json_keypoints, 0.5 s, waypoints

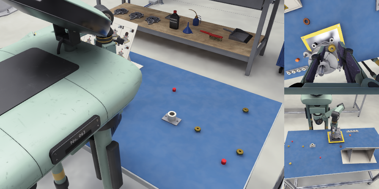R 473 188 182, 0 0 -100, -31 -95 0, 35. Base. Camera -223 -487 796, 65 46 -61, 58 -82 0
{"arm": {"points": [473.0, 187.7, 301.8, 481.7, 214.0, 181.8, 464.3, 161.4, 181.8]}, "base": [0.0, 0.0, 0.000]}

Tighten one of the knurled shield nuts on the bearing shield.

{"arm": {"points": [472.2, 189.9, 279.6, 478.1, 217.0, 159.6, 466.2, 162.8, 159.6]}}
